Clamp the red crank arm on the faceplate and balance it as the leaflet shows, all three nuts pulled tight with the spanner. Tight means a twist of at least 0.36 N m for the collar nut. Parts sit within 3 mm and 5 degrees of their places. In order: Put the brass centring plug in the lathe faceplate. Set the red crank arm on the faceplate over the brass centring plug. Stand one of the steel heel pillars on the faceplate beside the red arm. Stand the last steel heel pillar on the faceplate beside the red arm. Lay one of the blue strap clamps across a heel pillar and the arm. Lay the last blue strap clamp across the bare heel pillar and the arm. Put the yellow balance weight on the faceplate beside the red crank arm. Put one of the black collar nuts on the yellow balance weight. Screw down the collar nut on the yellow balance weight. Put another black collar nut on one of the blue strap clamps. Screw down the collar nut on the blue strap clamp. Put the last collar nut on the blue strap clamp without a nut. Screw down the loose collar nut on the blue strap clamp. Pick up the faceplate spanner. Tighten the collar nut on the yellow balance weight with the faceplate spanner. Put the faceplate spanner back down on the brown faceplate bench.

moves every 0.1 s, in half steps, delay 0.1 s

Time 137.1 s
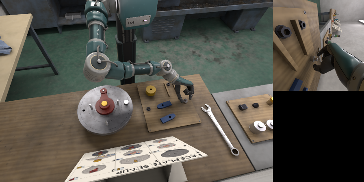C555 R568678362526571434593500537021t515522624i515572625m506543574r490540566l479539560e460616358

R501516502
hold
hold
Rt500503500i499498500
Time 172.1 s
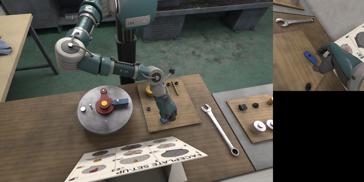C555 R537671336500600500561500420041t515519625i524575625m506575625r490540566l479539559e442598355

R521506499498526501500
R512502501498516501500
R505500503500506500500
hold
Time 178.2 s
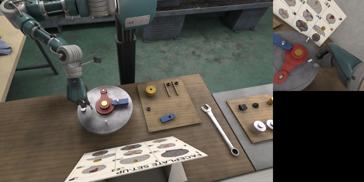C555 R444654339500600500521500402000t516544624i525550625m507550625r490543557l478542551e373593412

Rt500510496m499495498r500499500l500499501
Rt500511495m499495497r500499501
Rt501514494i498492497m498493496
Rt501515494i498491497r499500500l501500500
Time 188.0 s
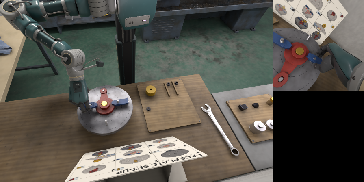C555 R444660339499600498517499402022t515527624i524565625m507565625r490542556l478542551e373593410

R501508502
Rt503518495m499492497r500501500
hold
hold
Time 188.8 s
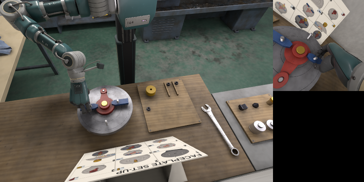C555 R444662339499600498517498402026t515525625i524566625m507566625r490542556l478542551e374593410

Rt500499500i500502500m500502500
Rt500498500i500503500m500503500
R501500502t500494500i500506500m500507500r500500503l500498503
Rt500495500i500506500r500499504l500499503
Rr500497504l501498506
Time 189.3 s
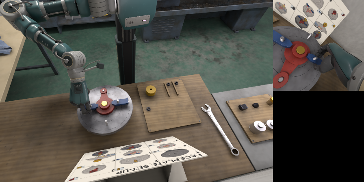C555 R444662339499600498517498402032t515522625i524570625m506570625r490542557l478542551e374593410

Rt500499500r500499506l500500503
Rl500500503
Rl500500502
Rr500500502
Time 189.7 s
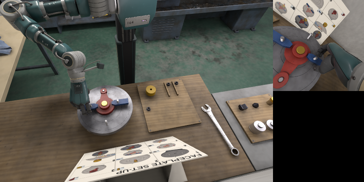C555 R444662339499600498517498402039t515519625i524574625m506574625r490540564l478540557e374593410

hold
R501488502l500500501
R501472504
R503448505l501499501
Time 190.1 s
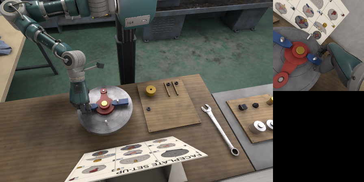C555 R444660339499600498517499402040t515519625i524574625m506574625r490540566l478540559e374593410

R507426504
R511410507
R516400510500502500500
R525398514
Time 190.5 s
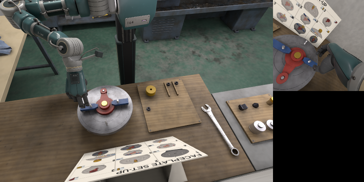C555 R445644340499600498517498401040t515519625i524574625m506574625r490540566l479539559e373592412

R538402521
R553414527502502500500t500495500i500506500m500506500
R570430535502504500500t500489500i500511500m500511500e528470441
R583450540502504500500t500487500i500513500m500513500e537458431
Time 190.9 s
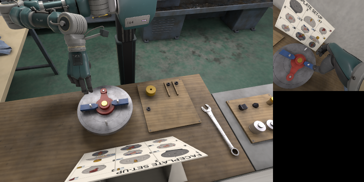C555 R454624344499600498515499401045t515517625i524577625m506578625r490540566l479539559e375590406

R591470542500504500500
R594490545500506500500
R596506547502506499500
R596518547502504499500
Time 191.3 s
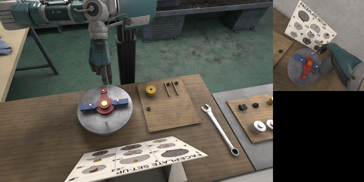C555 R476619354499600499511499401067t515505625i524588625m506588625r490540566l479539559e391577383

R594524547500504500500
R592528546500504500500e608470425
R592532546500504500500e614474432
R590538546500506498500e623488440
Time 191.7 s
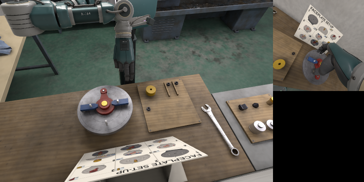C555 R496625364499600499508499400068t515505625i524588625m506588625r490540566l479539559e416571366

R584548544
R577558540500504500500
R569570537502504500500
R559582530
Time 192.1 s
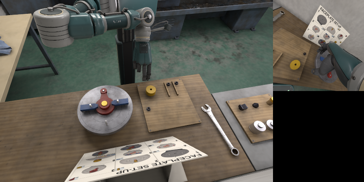C555 R513638372499600500504500400068t515505625i524588625m506588625r490540566l479539559e443575356

R544590525500502498500e571554486
R531594517e557552493
R520592511
R509580506
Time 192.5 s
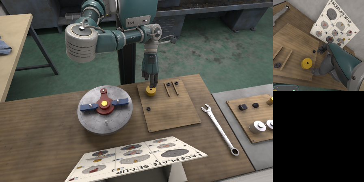C555 R521658375500600500503500400068t515505625i524588625m506588625r490540566l479539559e456587354

R503562505
R501538502
hold
hold
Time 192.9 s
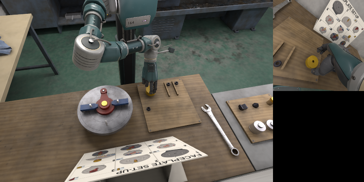C555 R521667376500600500503500400068t515505625i524588625m506588625r490540566l479539559e457593354

hold
R501516502
R501532502
R500536502e506516501
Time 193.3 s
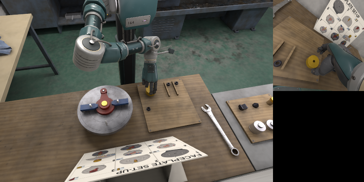C555 R521671376500600500503500400068t515505625i524588625m506588625r490540566l479539559e458596354

R499532504
R501528504
R501524502
R500514502
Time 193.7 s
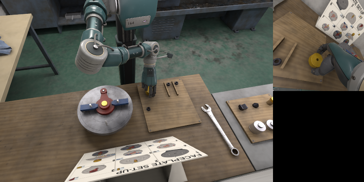C555 R521677376500600500503500400068t515505625i524588625m506588625r490540566l479539559e459598354

hold
R501500502
Rt500502500i500497500m500497500
Rt500505500i500495500m500495500
Ri500495500m500495500
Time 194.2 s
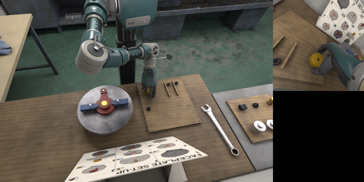C555 R521678376500600500503500400063t515507625i524585625m506586625r490540566l479539559e459600355

Rt500504500i500495500m500495500
Rt500504500i500495500m500495500
Rt500504500i500495500m500495500
Rt500504500i500495500m500495500
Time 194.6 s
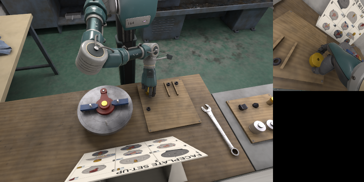C555 R521678376500600500503500400053t515512625i524580625m506580625r490540566l479539559e459600355

Rt500504500i500499500m500495500
Rt500505500i500498500m500498500
Rt501516498i499492499m500493498r500501498l500500498
Rt502526495i499487498m500488496r500500497
Rt502529494i499486498m499486496l501500497
Rt502530493i498483497m499485496r500500497
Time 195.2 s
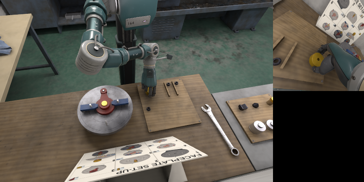C555 R521678376500600500503500400047t515515624i524578625m506577625r491540563l479539557e459600355

Rr500500497l501501498
Rm500485496l500500498
Rr500500497l500500498
hold
Rr499501497l500501498
R501498502
R501492502
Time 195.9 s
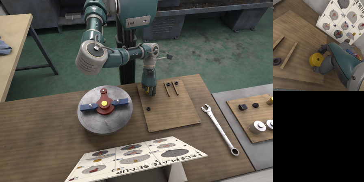C555 R521678376500600500504500400047t514515625i524577625m506577625r490540559l479540553e459600355

R501486502t503529493r500501499l500501499
R501476502
R501468504
R501462504r500501499l500501499
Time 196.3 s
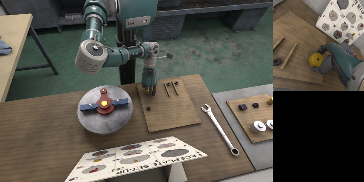C555 R521676376500600500503500400047t515515625i523577625m506577625r490541557l478541552e458599354

R501462502e496472499
R501476502
hold
hold
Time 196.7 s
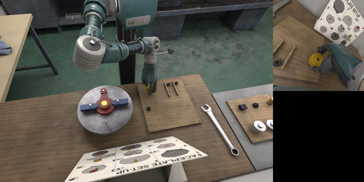C555 R521669376500600500503500400047t515515625i524577625m506577625r490542556l478542551e458594354

hold
R502472500500502500500
R499448498
R487436487500508502500
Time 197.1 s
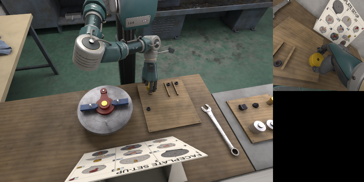C555 R521664375500600500503500400047t515515625i523577625m506577625r490542556l478542551e457591354

R471436473500514502500e456458502
R455446455500522500500e435462505
R440460441500528498500e414470509
R432474431500530498500e410482516
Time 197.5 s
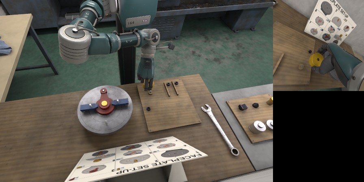C555 R513654368500600500490500401047t515515625i523577625m506576625r490542556l478542551e448585354

R431482426500532500500e413490519
R431486426500534500500e423494521
R433484427498534500500e427494522
R432486431498534500500e433496523
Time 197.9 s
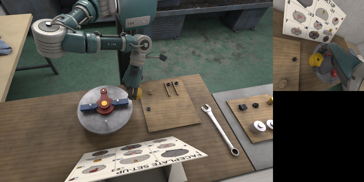C555 R496651349501600501463501407047t515515625i524577625m506576625r490542556l478542551e426582359

R430488432500534500500e443500524
R430486430500532500500e445498524
R430486428500532500500e456498523
R432484429498532501500e465500519
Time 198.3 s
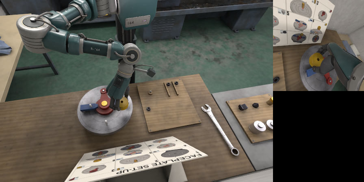C555 R480649333502600501441502419047t515515625i524577625m506576625r490542556l478542551e414582364

R435486434498532501500e474500514
R448494449498526500500t501530493r500501500e483500510
R463504465498518500500
R480512481498510500500
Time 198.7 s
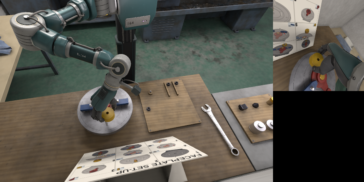C555 R468648321502600500427502432047t515515625i524577625m506576625r490543556l478542551e410582367

R494518492500504500500
R500512500
R501502502
hold
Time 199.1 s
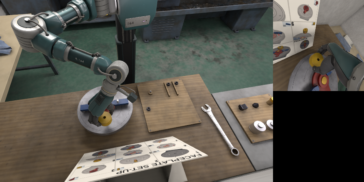C555 R467652320502600500426502433047t514515624i524577625m506577625r490543556l478542551e410584366

hold
hold
R503502503
R503508505
R503510505
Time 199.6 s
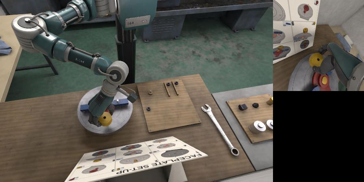C555 R467653320502600500426502433047t514515624i524577625m506577625r490543556l478542551e410585366

R501506502
R501504502
R501504502
R501506502
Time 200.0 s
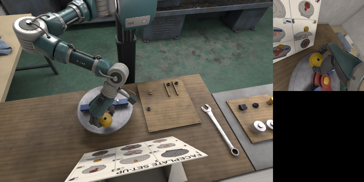C555 R467655320502600500426502433047t514515624i524577625m506577625r490543556l478542551e410585366

R501506502
hold
hold
hold
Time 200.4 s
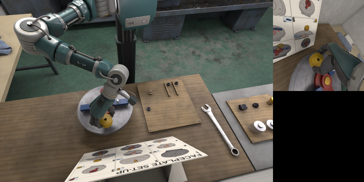C555 R467657320502600500426502433047t514515624i524577625m506577625r490543556l478542551e411586366

R501500504
R501504504
R501510504
R501514502
R501518502
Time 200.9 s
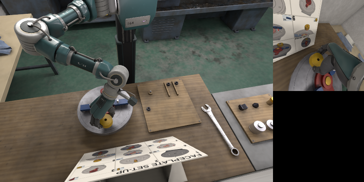C555 R467659320502600500426502433047t514515624i524577625m506577625r490543556l478542551e411588366

R501522502
R501518504
R501510502
R501502502
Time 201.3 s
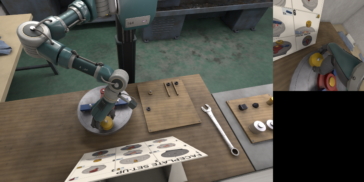C555 R467664320502600500426502433047t514515624i524577625m506577625r490543556l478542551e411590365

hold
hold
R501500504t501515498i499492499m500493498
Rt500501500i500500501m500499500
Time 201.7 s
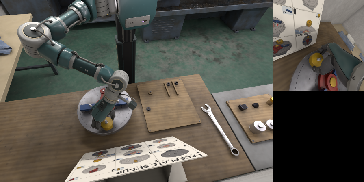C555 R467664320502600500426501433047t514514625i524577625m506577625r490543556l478542551e412590365

Rt500499500i500501500m500501500
Rt500499500i500501500m500501500
R501500502t500498500i500502500m500502500
Rt500498500i500502500m500503500
Rt500493500i500508500m500508500r500498503l501498502
Rm500508500r500497504l500499503
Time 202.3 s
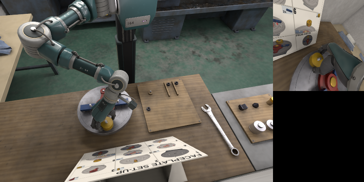C555 R467665320502600500426502433055t514511625i524581626m506581625r490543556l478542551e412590365

Rr500498506l501498506
Rt501499500l500499504
hold
Rr500500502l500500502
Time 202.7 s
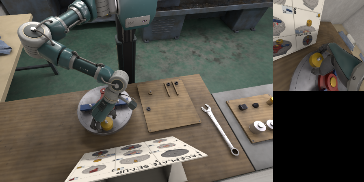C555 R467665320502600500426502433067t515505625i524587626m506588625r490540563l478540556e412590365

R501486502r500500502
R501468504r500500502e500482502
R508448508500496500500r500500502l500500501e497470503
R519432517500492500500
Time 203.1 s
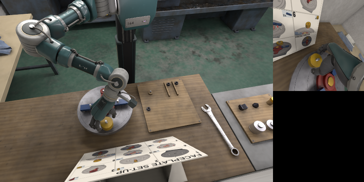C555 R467660320502600500426502433066t515506625i524588626m506588625r490540565l478540558e411588365

R534436531500484502500
R551458547500472502500l501499501
R565484556500464500500
R570504561500462500500
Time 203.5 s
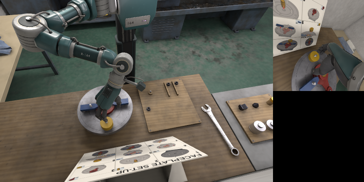C555 R476649327502600500437501422066t515506625i524588626m506588625r490540566l479539559e412583366

R569518563500462500500e530502484
R569524563500460500500e539502482
R571524564500460500500e541504481
R571524564500462500500
